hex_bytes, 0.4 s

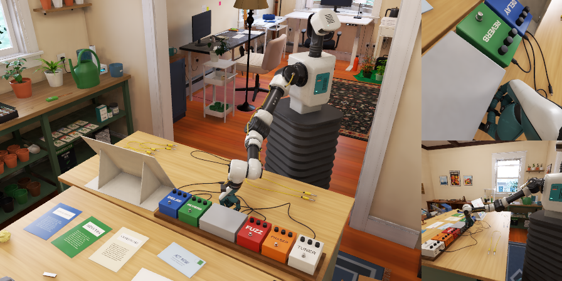R 99 1019 1215, 39 89 -23, -73 45 51, 0, tips 16 35 106, 19 56 108, 7 45 63, -10 43 56, -22 42 51. Base. Camera 1051, 0 48 88, 100 0 0

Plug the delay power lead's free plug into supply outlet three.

838800802800800800FFE81480C7FB800800800800800800800800800800800800800800800
